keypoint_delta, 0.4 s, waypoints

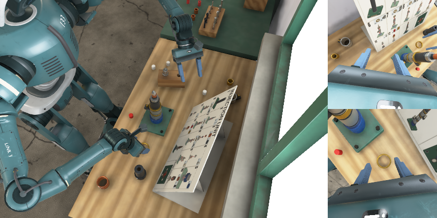R -118 978 415, 30 91 30, 70 0 -71, 66. L 92 829 648, 19 82 -54, -94 -1 -33, 64. Base. Camera 1032, -2 86 51, 100 2 0

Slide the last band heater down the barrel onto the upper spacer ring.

R500500500 L599583502575501503533500567 B500500500
